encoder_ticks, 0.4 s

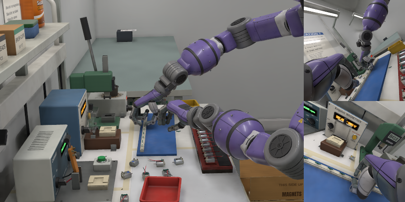R joints 96 55 -95 80 52 -32 55, 618 -304 17, 4 13 -99, 100 -9 3, 1, tips 18 35 107, 18 59 108, 7 43 74, -10 40 66. L joints 60 20 -64 98 -7 -21 42, 524 -134 84, 48 -48 -73, -47 57 -68, 10, tips 15 -34 124, 21 -59 126, 4 -59 125, -12 -60 122. Torso joints 404. Base. Camera 492 1248 570, 6 -96 -28, -100 -5 -3
3144,2669,971,2955,2644,1687,2671,1,18,35,107,18,59,108,7,43,74,-10,40,66,2735,2278,1322,3160,1967,1812,2530,10,15,-34,124,21,-59,126,4,-59,125,-12,-60,122,404,0,0,2048

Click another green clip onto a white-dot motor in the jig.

3142,2668,972,2954,2641,1689,2673,0,18,39,107,19,54,108,7,43,75,-10,40,65,2735,2278,1322,3160,1967,1813,2530,10,15,-34,124,21,-59,126,4,-59,125,-13,-60,122,404,0,0,2048
